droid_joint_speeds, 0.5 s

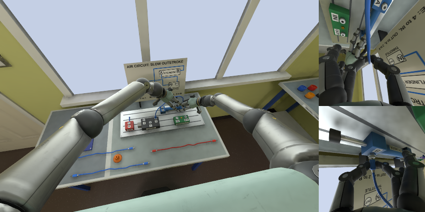R joints 47 35 -68 39 -26 20 -43, 720 -310 81, 58 48 -66, -61 79 4, 6, tips 0 -11 144, 23 77 145, 0 13 146, -23 77 145. L joints 61 -4 -72 49 -41 -22 -48, 675 -199 211, 37 -52 -77, 91 35 21, 0, tips 0 3 145, 23 -78 145, 0 -7 148, -23 -77 145. Torso joints 926. Base. Camera 128 -15 846, 61 -11 -79, -18 -98 0

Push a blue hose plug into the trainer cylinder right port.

[0.01, -0.04, -0.02, -0.09, 0.01, 0.04, -0.01, 1.00, 0.000, 0.000, 0.000, 0.000, 0.000, 0.000, 0.000, 0.000, 0.000, 0.000, 0.000, 0.000, 0.00, -0.01, -0.01, -0.04, 0.01, 0.02, -0.01, 1.00, 0.000, 0.000, 0.000, 0.000, 0.000, 0.000, 0.000, 0.000, 0.000, 0.000, 0.000, 0.000, 0.000, 0.000, 0.000, 0.000]
